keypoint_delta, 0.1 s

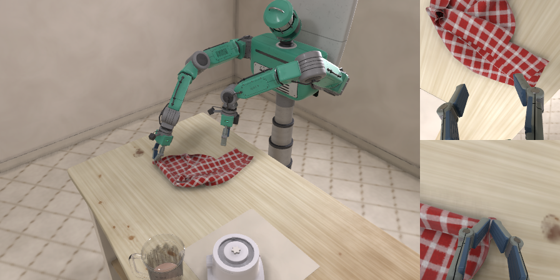R -283 1082 1380, -38 88 -30, -62 0 78, 4. L 48 948 1339, -12 99 -7, 20 9 98, 72. Base. Camera 2040, -1 58 81, 100 2 0

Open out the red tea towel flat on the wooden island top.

R500499500502500496497500503 L549494525538497515493506509
